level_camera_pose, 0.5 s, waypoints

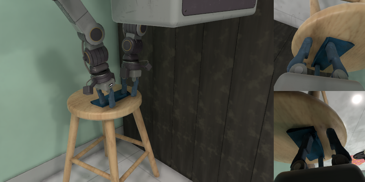R -39 340 827, -10 99 -14, 79 0 -62, 30. L -113 338 735, 10 98 14, -78 -1 62, 30. Base. Camera 808, -1 38 93, 100 3 0
R490585457490599486579500438030 L472585434510598514422499562030 B500500500

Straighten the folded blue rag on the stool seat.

R498577450490599486579500438070 L479577426511598514421500562070
